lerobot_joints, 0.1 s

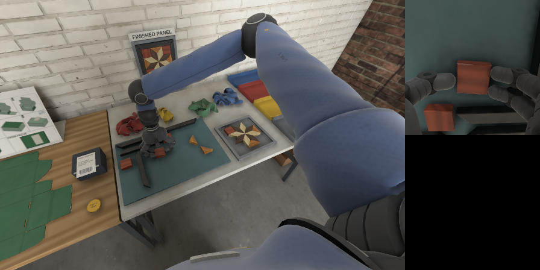R joints 94 17 -113 103 -68 -1 84, 690 17 823, 0 0 -100, -1 100 0, 48, tips 0 -36 159, 15 35 160, -15 35 161. Torso joints 716. Camera 133 -28 1530, 63 -21 -74, -31 -95 0
{"j1.pos": 94.2, "j2.pos": 17.4, "j3.pos": -113.2, "j4.pos": 103.2, "j5.pos": -67.8, "j6.pos": -1.3, "j7.pos": 83.9, "grip.pos": 32, "thumb_x.pos": 0.0, "thumb_y.pos": -36.0, "thumb_z.pos": 158.7, "index_x.pos": 15.2, "index_y.pos": 34.5, "index_z.pos": 160.1, "middle_x.pos": -15.2, "middle_y.pos": 34.7, "middle_z.pos": 160.6, "t1.pos": 716.0}

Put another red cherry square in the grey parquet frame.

{"j1.pos": 94.2, "j2.pos": 17.4, "j3.pos": -113.2, "j4.pos": 103.2, "j5.pos": -67.8, "j6.pos": -1.4, "j7.pos": 83.9, "grip.pos": 29, "thumb_x.pos": 0.0, "thumb_y.pos": -32.0, "thumb_z.pos": 158.7, "index_x.pos": 15.2, "index_y.pos": 30.5, "index_z.pos": 160.2, "middle_x.pos": -15.2, "middle_y.pos": 30.7, "middle_z.pos": 160.6, "t1.pos": 716.0}
